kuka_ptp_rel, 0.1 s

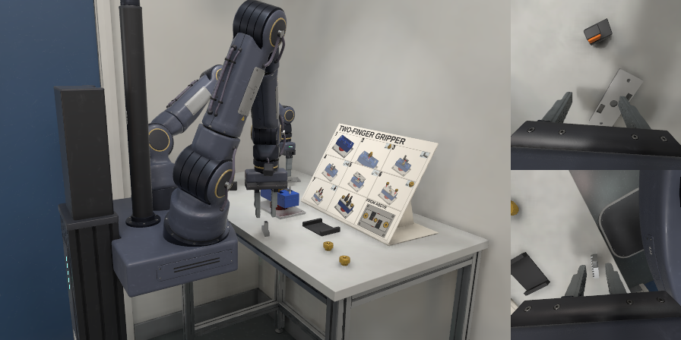R joints -28 22 -2 136 -31 35 -14, 283 -106 918, 0 0 -100, -92 38 0, 32. L joints 8 53 -3 60 -20 66 -2, 613 311 904, -1 0 -100, 2 100 0, 78. Torso joints 530. Base. Camera -314 -1079 1326, 49 84 -24, 87 -50 0

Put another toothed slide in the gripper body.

L: PTP_REL {A1 1.45, A2 1.75, A3 1.11, A4 -3.51, A5 -0.51, A6 1.40, A7 -6.49}
